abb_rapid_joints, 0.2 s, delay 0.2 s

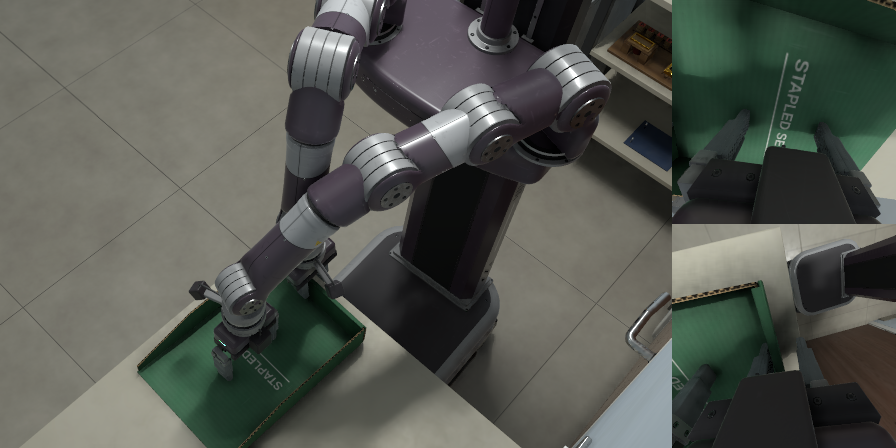R joints -26 72 -9 103 10 21 110, 398 -12 888, -14 1 -99, -99 8 14, 35. L joints -21 90 -6 48 0 47 109, 567 -7 875, 0 0 -100, 100 -3 0, 94. Torso joints 852. Base. Camera 964 441 2192, -44 -32 -84, -65 76 5
T_ROB_R: MoveAbsJ [-25.6,72.4,-9.0,102.7,10.4,21.2,110.5], vmax, fine, tool0;
T_ROB_R: g_MoveTo 35.3;
T_ROB_L: MoveAbsJ [-21.1,90.3,-6.1,48.4,-0.1,47.4,109.5], vmax, fine, tool0;
T_ROB_L: g_MoveTo 93.9;
Set_torso [852.5];
Set_base [0.0,0.0,0.0];

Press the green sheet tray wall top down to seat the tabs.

T_ROB_R: MoveAbsJ [-26.0,71.8,-8.7,103.6,10.8,20.6,110.4], vmax, fine, tool0;
T_ROB_L: MoveAbsJ [-21.1,91.3,-6.1,47.5,-0.3,47.3,109.4], vmax, fine, tool0;
T_ROB_L: g_MoveTo 94.0;
Set_base [0.1,0.0,0.0];
